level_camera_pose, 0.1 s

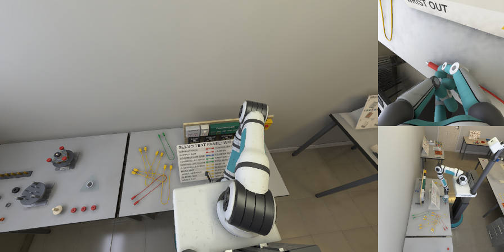R 91 1052 224, -51 86 -8, 77 41 -49, 14, tips 0 31 89, 5 -5 143, -1 -7 126, -6 3 143, 16 5 106. Base. Camera 1876, 0 80 60, 100 0 0
R523763306449586492577541451014t500500500i500500500m500500500r500500500l500500500 B500500500

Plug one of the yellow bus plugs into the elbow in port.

R523765306451587494577540451024t500497511i483511485m490492484r515488485l504501487
